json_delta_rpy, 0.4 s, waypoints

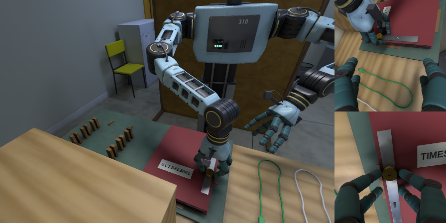R 553 -63 54, 0 0 -100, -35 -94 0, 29, tips 18 -22 131, 19 23 131, -19 22 131, -19 -23 131. L 477 81 140, 33 -60 -73, -93 -5 -37, 112, tips 18 66 131, 19 -66 131, -19 -67 131, -19 66 131. Base. Camera 901 -129 519, -80 -17 -57, -18 98 -5

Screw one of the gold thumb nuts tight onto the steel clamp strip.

{"right": {"position": {"x": 1.6, "y": -18.2, "z": 0.4}, "rotation": {"roll": 0.2, "pitch": 0.1, "yaw": 57.5}, "thumb": {"thumb_x": -0.1, "thumb_y": -0.4, "thumb_z": -0.4}, "index": {"index_x": 0.0, "index_y": -0.1, "index_z": 0.0}, "middle": {"middle_x": 0.0, "middle_y": 0.3, "middle_z": 0.1}, "ring": {"ring_x": 0.0, "ring_y": 0.5, "ring_z": -0.2}}, "left": {"position": {"x": 0.1, "y": 0.0, "z": 0.0}, "rotation": {"roll": 0.1, "pitch": -0.1, "yaw": 0.0}, "thumb": {"thumb_x": 0.0, "thumb_y": -0.1, "thumb_z": 0.0}, "index": {"index_x": 0.0, "index_y": -0.4, "index_z": -0.1}, "middle": {"middle_x": 0.0, "middle_y": 0.1, "middle_z": 0.1}, "ring": {"ring_x": 0.0, "ring_y": 0.2, "ring_z": -0.1}}, "base": {"forward": 0.0, "left": 0.1, "turn_left": 0.0}}
